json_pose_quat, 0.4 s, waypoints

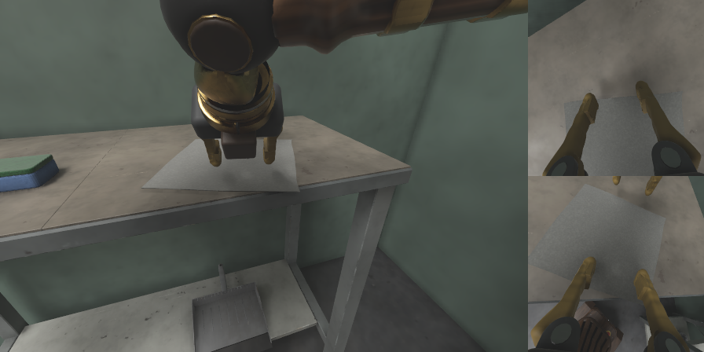R 420 213 900, 59 38 -71, 54 -84 0, 62. L 603 329 900, 36 23 -90, 54 -84 0, 62. Camera 169 43 1019, 78 42 -46, 47 -88 -1
{"right": {"position": [0.420, 0.213, 0.900], "rotation": [0.107, -0.887, -0.261, -0.365], "gripper": 0.062}, "left": {"position": [0.603, 0.329, 0.900], "rotation": [0.061, -0.936, -0.276, -0.210], "gripper": 0.062}}

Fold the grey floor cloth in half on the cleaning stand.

{"right": {"position": [0.393, 0.236, 0.876], "rotation": [0.080, -0.904, -0.195, -0.371]}, "left": {"position": [0.592, 0.323, 0.877], "rotation": [0.045, -0.954, -0.207, -0.212]}}
